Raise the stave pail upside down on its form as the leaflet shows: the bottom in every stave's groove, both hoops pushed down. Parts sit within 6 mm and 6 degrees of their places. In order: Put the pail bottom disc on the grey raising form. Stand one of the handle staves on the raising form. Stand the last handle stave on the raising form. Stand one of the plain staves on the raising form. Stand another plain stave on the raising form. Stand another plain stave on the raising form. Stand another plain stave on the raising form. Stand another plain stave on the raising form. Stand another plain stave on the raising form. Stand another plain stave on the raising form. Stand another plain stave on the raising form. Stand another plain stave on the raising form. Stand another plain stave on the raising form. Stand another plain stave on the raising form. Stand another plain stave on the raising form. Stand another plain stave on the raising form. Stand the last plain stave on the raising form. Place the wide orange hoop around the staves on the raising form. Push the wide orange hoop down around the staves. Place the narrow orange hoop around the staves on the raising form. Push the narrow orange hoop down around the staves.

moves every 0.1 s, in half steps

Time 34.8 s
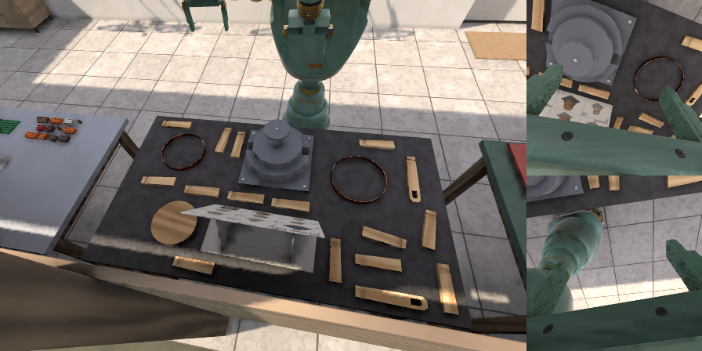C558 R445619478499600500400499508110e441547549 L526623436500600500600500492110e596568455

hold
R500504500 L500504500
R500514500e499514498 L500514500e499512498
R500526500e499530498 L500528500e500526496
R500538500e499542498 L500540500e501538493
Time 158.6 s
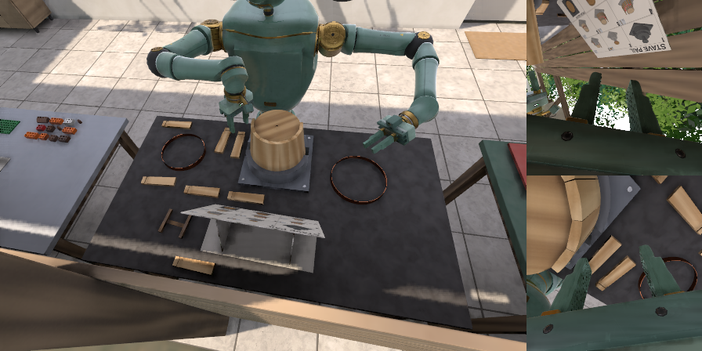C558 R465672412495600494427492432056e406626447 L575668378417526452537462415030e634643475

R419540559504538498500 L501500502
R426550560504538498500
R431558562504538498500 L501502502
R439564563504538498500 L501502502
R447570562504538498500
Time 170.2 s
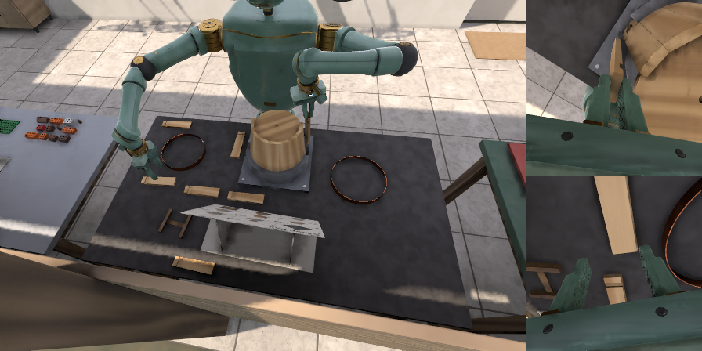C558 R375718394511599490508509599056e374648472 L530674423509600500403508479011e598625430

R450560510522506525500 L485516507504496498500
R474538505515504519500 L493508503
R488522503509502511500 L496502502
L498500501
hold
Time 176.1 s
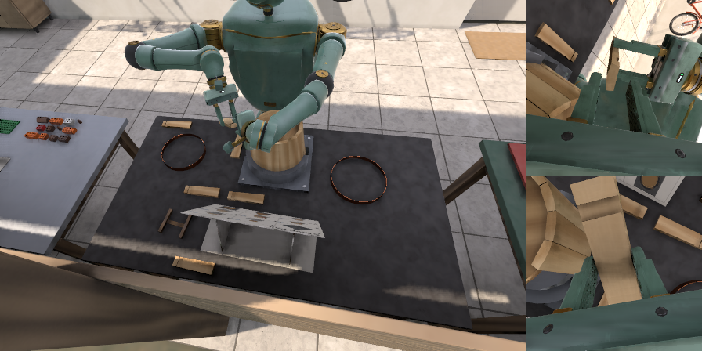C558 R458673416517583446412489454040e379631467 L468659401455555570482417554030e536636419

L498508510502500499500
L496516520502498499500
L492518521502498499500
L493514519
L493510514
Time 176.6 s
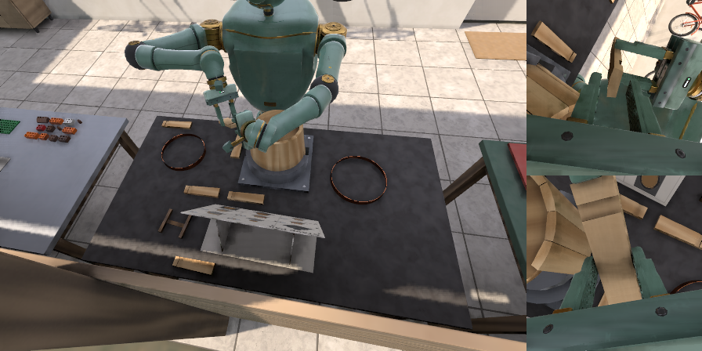C558 R458673416517583446412489454040e379631467 L466662405455555570481417552030e540640418

L495506509
L498502505
hold
hold
L501498502500500500470
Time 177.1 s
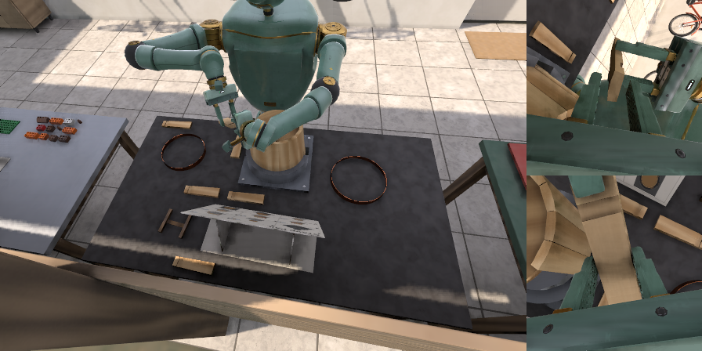C558 R458673416517583446412489455040e379631467 L466663406455555570481417552030e541641418

hold
hold
hold
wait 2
R501500502500500500516
hold
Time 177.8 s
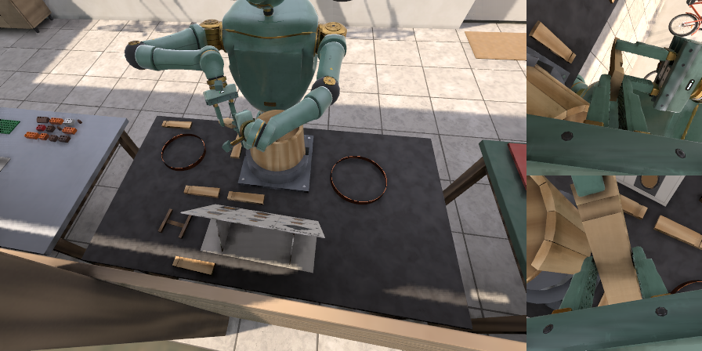C558 R458673416517583446412489455054e379631467 L466663406455555570481417552011e541641418

hold
hold
R499490507 L500500500
R496478515
R488472523503496501500 L501500508496504502500
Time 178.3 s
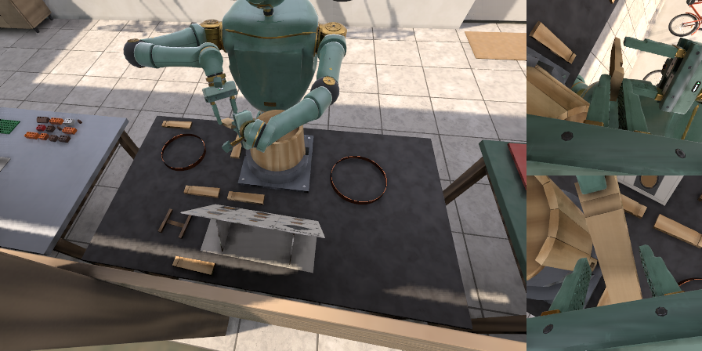C558 R457670419518583446412489454056e378629468 L466663406455555570481417553011e541641418

R482478523508488503500 L504504518492514506500
R467490528511480506500 L506506524484526509500
R443502535514476507500 L507506525478536514500
R428514539517476508500 L506504528474542516500
R422522542514476507500 L505504526473546517500
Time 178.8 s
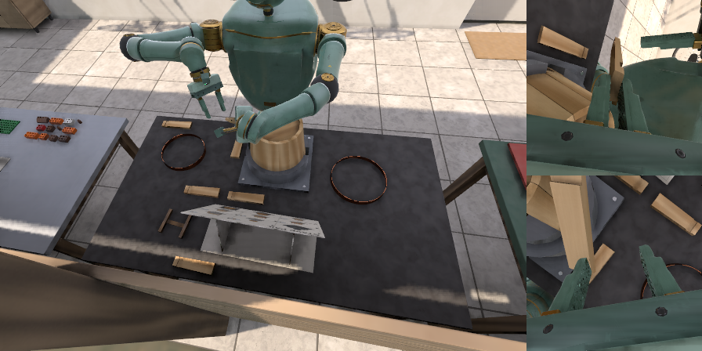C558 R443670427522589461423491437056e369631481 L467665412469564571509428569011e540639418

R423526539512478508500 L505502526473546519500
R426530540512482508500 L506502528476546520500
R428532539510484507500 L505502526476546520500
R429536541510484507500 L505504526476546520500
R429538543510484507500 L505502526476546520500
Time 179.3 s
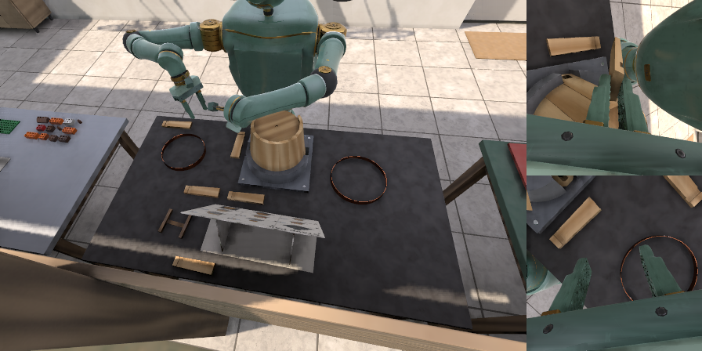C558 R423679438522594473436493424056e361639503 L468666419486576564552451570011e538633419

R431538542508486507500 L507502525478546519500
R434538543508486507500 L508504527480546518500
R437540544508486507500 L507504525478548519500
R437542544508486507500 L507504525478548519500
R437544546506486508500 L507504525480546518500
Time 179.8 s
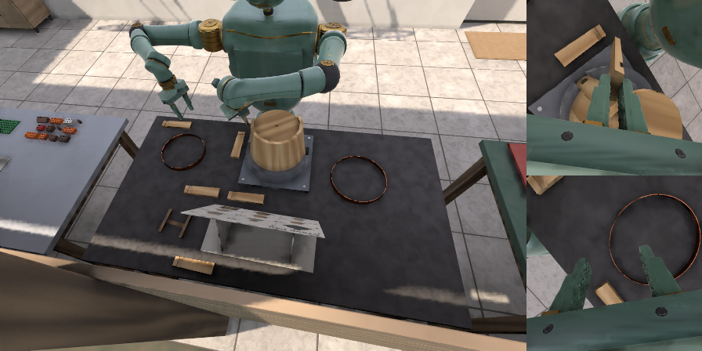C558 R404690450519597483447495415056e361643522 L470668426498587550586476546011e540629420

R440546547506486508500 L508506523480546520500
R443546548506486508500 L510506522480548520500
R445546547507484510500 L512508521480548518500
R445550547507484510500e510508546 L511508519479548516500
R445552549507484510500 L510508517479548516500
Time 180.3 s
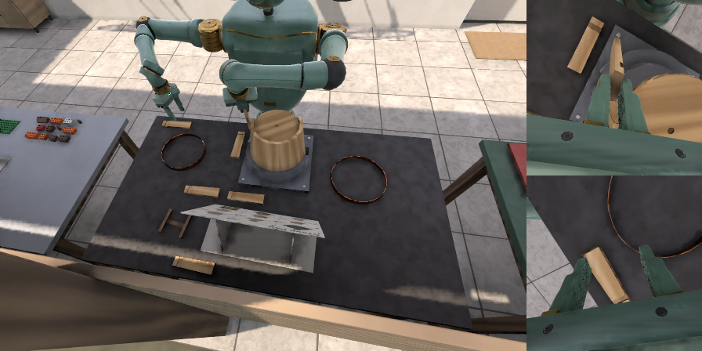C558 R388704463513599491461497408056e363644538 L472670431500595531600498505011e543625420

R448552550507484510500 L511510515479548516500
R452554550505482511500 L514512511479548516500
R456556548506480513500 L515512509477548517500
R461556544507480515500 L513512505477546517500
R468552536507480515500 L512514501480544514500
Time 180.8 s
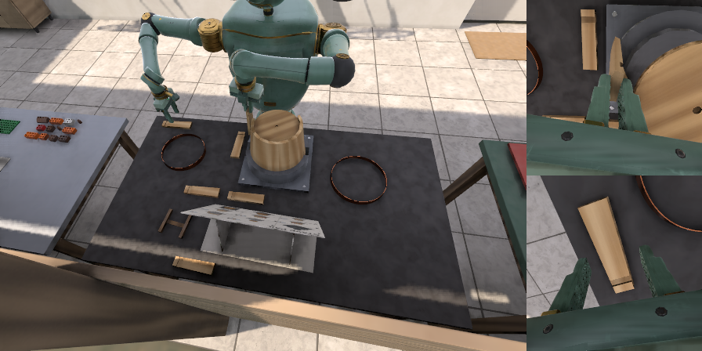C558 R376719476503600499479499402056e367644546 L476673433495599511591509460011e549624419

R478542525503482512500 L512514497483534510500
R491528513501490508500 L513512494490520507500
R498514505502496504500e499508498 L510508498497510503500
R501506502501498502500
hold
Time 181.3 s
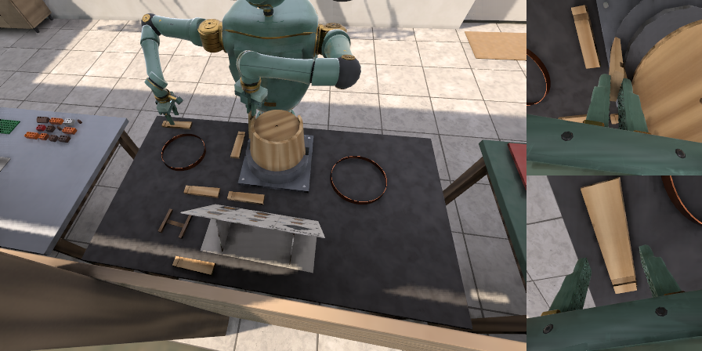C558 R374725479498600501486500401056e367645546 L478676433491599506584510447011e554624419

hold
R500498500 L503500501
R500504500 L505502498497500499500
R500516500 L513506494
R500526500 L516508493
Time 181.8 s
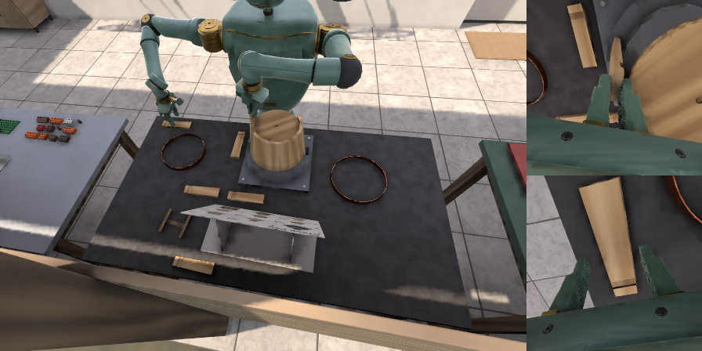C558 R374728479498600501486500401056e366645546 L479677432492600505584509447011e555624419

R501532497 L514508492499500498500
R499530498 L510506493
R500526500 L508502494501498502500
R501518502 L507502497502498504500
R501510502 L507502497502500504500
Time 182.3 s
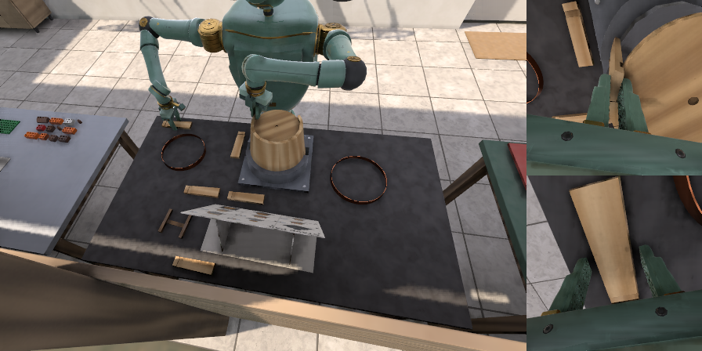C558 R374735479498600501486501401056e365645542 L482678430490599505584511447011e558626418

R500506500 L505500498501500502500
L502500499
hold
hold
R501498502500502500473 L500500500500500500515
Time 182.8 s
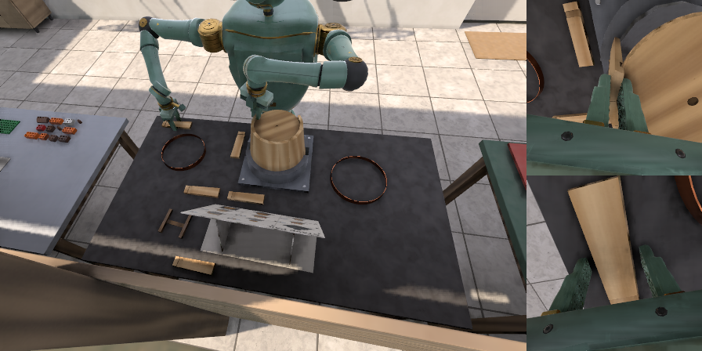C558 R374735479498600501486500401051e365646541 L482678430490599506584512447011e559626418

L500500500500500500512
hold
hold
R500496500 L503496501
R500484500 L503484501
R502468499499502498500 L504472500500500500507
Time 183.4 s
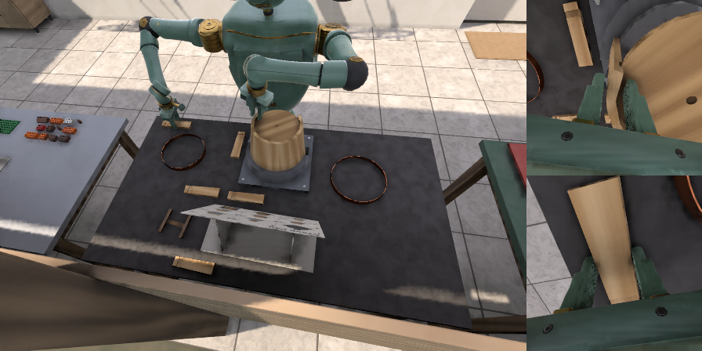C558 R374734479498600501485500401040e365645542 L482677430490599506584512447023e559625418

R506456499500512496500 L503474501500498500500
R510450498503526492500 L498480501501496502500e498498501
R515450493506542489500e503502507 L493480503501492506500e506506499
R519454489507552486500 L486478508503486512500
R525456487507556486500 L473476519504482518500
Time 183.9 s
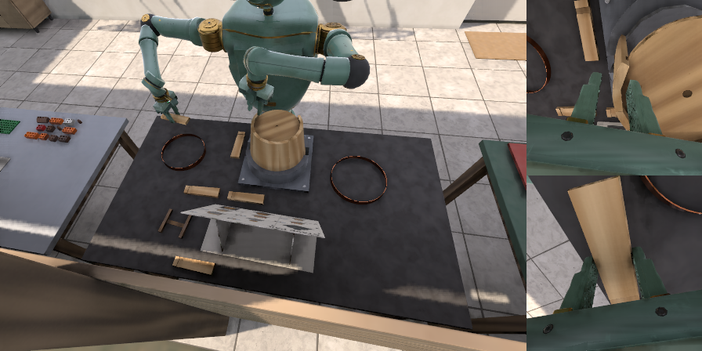C558 R377721477507600502457505410040e366645545 L481671430485599506587517453030e560625418

R528458485509556485500 L461478524505480520500
R531460481510554484500 L453484528504478518500
R534462478510554484500 L447492528502478519500
R537466475513554485500 L446500527500480520500
R539468474515556484500 L446506527500482520500
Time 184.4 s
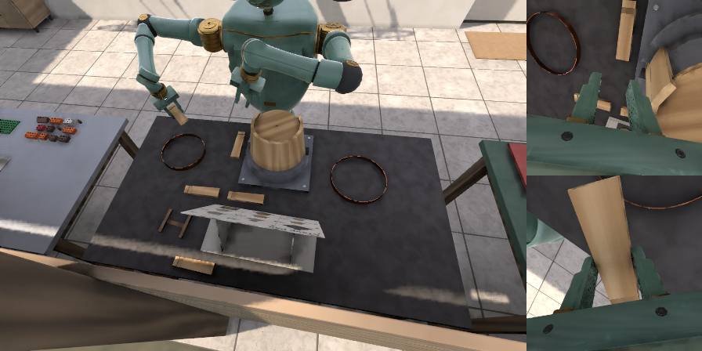C558 R386711471521598503419520445040e364643540 L468668437466594504590533471030e555629418

R537472470515554484500 L447510524500482520500
R538476467518554485500 L446516522500480520500
R540480467519554485500 L448522517498480521500
R539484465519554485500 L450524512498480519500
R539488465522552486500 L455526507498482519500e472534502
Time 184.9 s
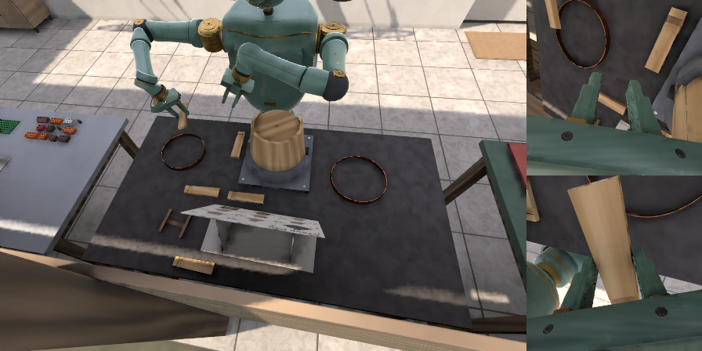C558 R396705462537593504407537496040e362643531 L453672442451587496586549488030e546636417

R540492462524550485500 L459528506497482517500e474538501
R539496460524550485500 L463528501497484517500
R536498459526550484500 L468528497496484515500
R536500459528548485500 L473526495495486513500
R535502460530548484500 L476524496495486513500
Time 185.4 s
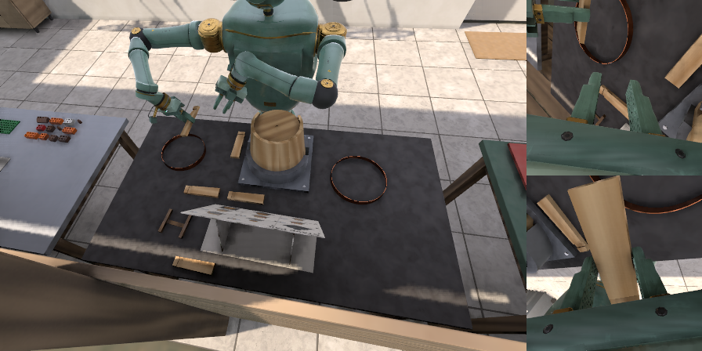C558 R407704451552585505423544547040e360646518 L443680442440579485580560499030e540644418

R535504460530548484500 L480520494496488511500
R535504460533546485500e501504458 L482518495496490511500
R533502461535544486500e503502453 L486514493495492509500
R531500462535542486500 L489512494497492508500
R530498464535540486500 L491510495498494505500
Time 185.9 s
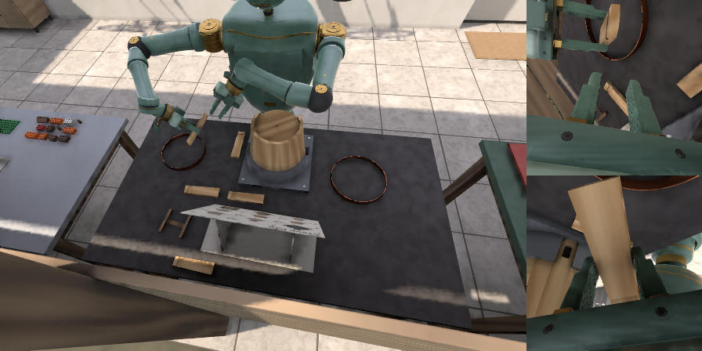C558 R416705440565575506458530586040e361648506 L439685440435572476574567504030e537650419

R527494468534538487500 L492506497497496503500
R523492474525526491500 L495504498499496503500
R520492480513514494500
R513494490 L500502500
R505498498500502500500
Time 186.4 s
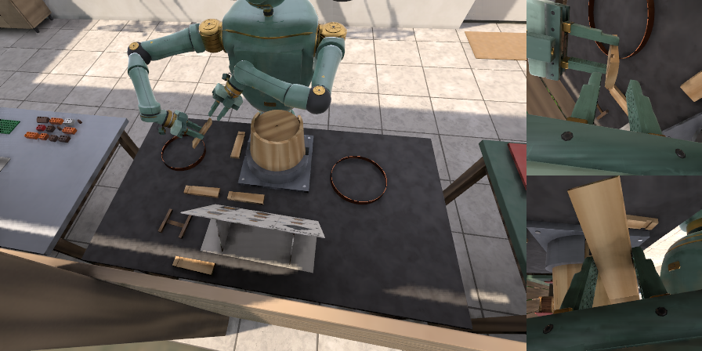C558 R422704434572569505479514597040e362649499 L437686440435571474572569505030e536651419

hold
hold
hold
L492506497
L483514492498502501500
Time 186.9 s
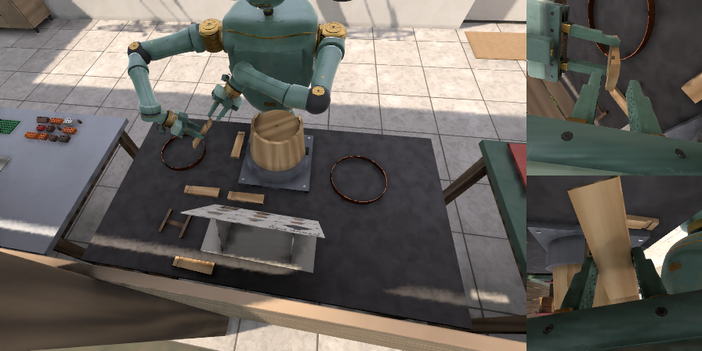C558 R422704434572569505480515597040e362649499 L436687439435571474572569505030e536651419

L481516493
L484514494
L489510496
L492506497
hold
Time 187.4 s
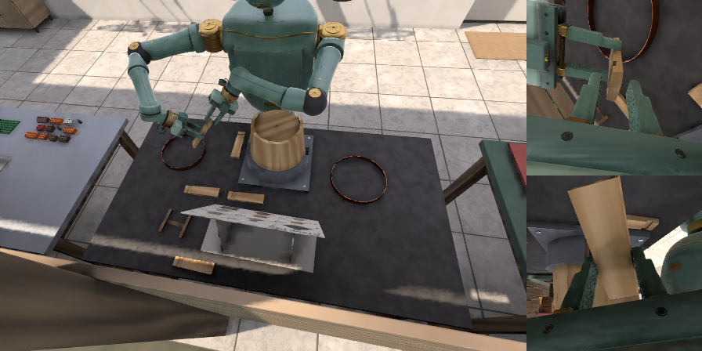C558 R422704434572569505480515597040e362649499 L433691438434571474572569504030e534654420

L500500500
L503500501501500502470
hold
L500500500500500500500
hold
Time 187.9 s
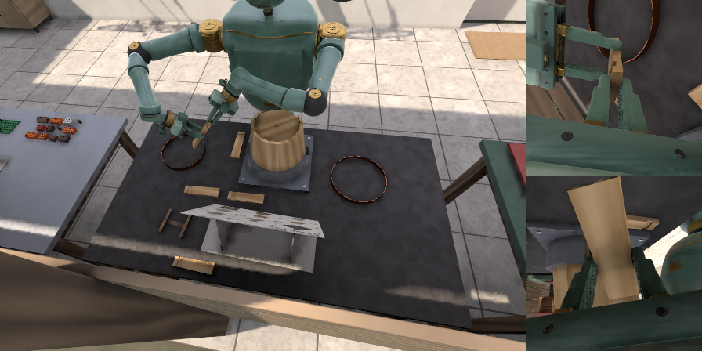C558 R422704434572569505480515597040e362649499 L433691438434570475572569504011e534654420

R501498502
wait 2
R501498502500500500516
hold
L501498502
hold
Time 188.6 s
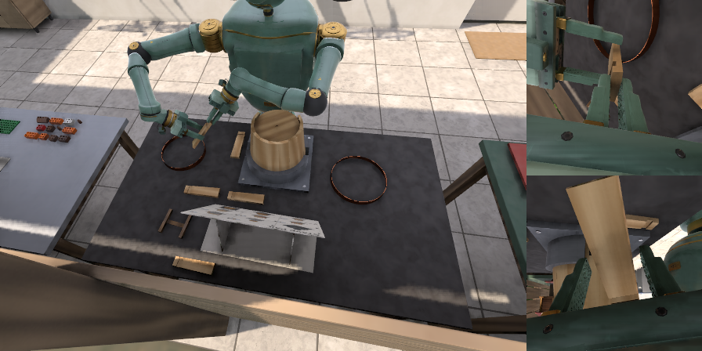C558 R422704434572569505480515597056e362649499 L433691438434571475572569504011e534654420

R493494499
R482482499
R478476501499498503500 L509496500504496498500
R485482500500494504500 L527490501508488499500e515476493
R493486503500488509500 L539484500516478497500e520468491
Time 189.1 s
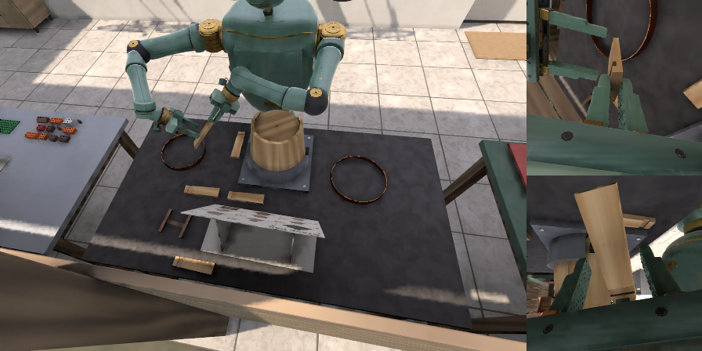C558 R418700434571570506478515596056e362648500 L435690438435572474572569509011e535652420

R495484509498478514500 L546482499526468495500e517476494
R500484515496472520500 L548480500532460494500
R510486517496468524500 L551478501533456496500
R522490521494466525500 L553478500532454494500
R533496520491466524500 L553478500532456494500
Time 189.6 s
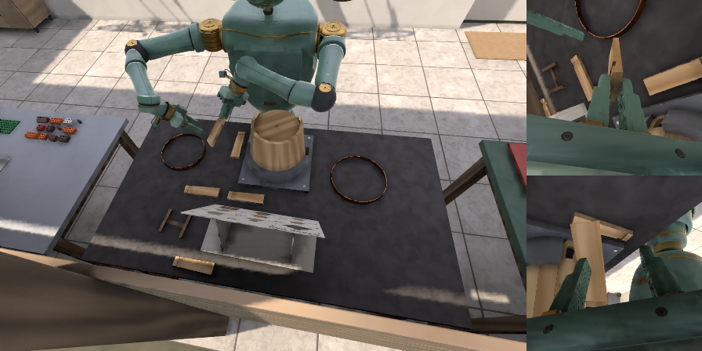C558 R419697437553582519451512587056e363645494 L448685437448582474563557553011e540647418

R542504520490468522500 L552476503531454495500
R548510520489468520500 L553476505530454493500
R554518517489468520500 L553476506530454493500
R559526513487468519500 L552476507530452493500
R561532509486468517500 L550476508529452491500
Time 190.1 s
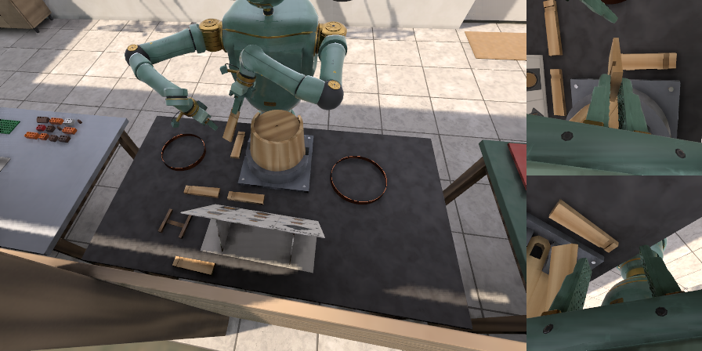C558 R433701441529593522426508567056e368644483 L462678438463591480535534587011e545644417

R559536508486470517500 L548478509527452492500e510498498
R557540505485470516500 L546482510526452490500
R555544501484470514500 L546484510526452490500
R550548499483472512500 L542486510525452488500
R545552497481472511500 L538490511525454488500
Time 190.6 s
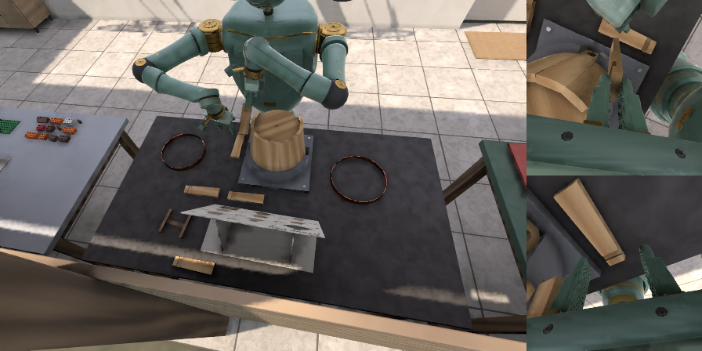C558 R449712442510598514409503542056e378648466 L475674441478597490493509599011e548643417

R538548496481472511500 L535494510525452487500
R529542496484474509500 L534498507522452486500
R520534495485478507500 L530504504520454486500
R511526495486482504500 L524508500520456486500e504522500
R504520500493488503500 L519510498517464488500
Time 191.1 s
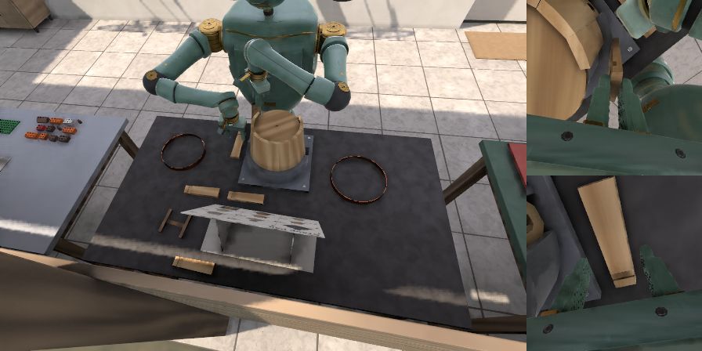C558 R456723441500600501402500520056e386655458 L483674442491599504451492587011e551647416

R500514500496496502500 L515512493509478491500
R500508500 L510510493503490497500
hold
hold
hold
hold
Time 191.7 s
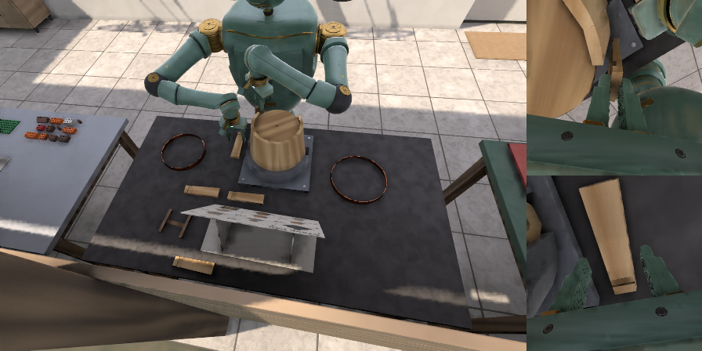C558 R456726441500600499402500518056e387656458 L485676441494600508442490581011e552649416

R500510500 L507502497500504500500
R500522500500498500500 L514508492500506500500
R502530499 L513508490
R502532499 L508506490498500501500
R500528500 L505504491
